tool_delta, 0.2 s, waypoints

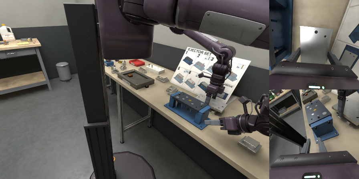R 347 444 483, -50 57 65, 87 28 42, 26. L 445 467 680, 0 100 0, 74 0 67, 90. Base. Camera 510, 0 49 87, 100 -1 0

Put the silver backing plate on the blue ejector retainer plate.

R500499500500500500500 L500499495500500500490 B500500500
